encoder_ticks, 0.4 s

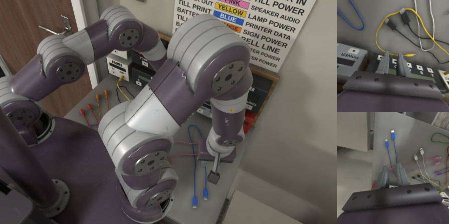R joints 31 -7 38 131 28 14 -83, 269 -283 209, 13 6 -99, -42 91 0, 24. L joints -30 59 4 89 -36 19 72, 516 -25 91, 28 6 -96, -17 99 1, 24. Torso joints 780. Base. Camera -130 -312 896, 57 26 -78, 48 -88 6
2398,1973,2479,3543,2371,2210,1100,24,1707,2719,2093,3056,1644,2268,2870,24,780,0,0,2048

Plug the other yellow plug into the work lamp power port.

2398,1972,2479,3544,2372,2211,1100,24,1656,2885,2034,2851,1769,2373,2805,19,780,0,0,2048
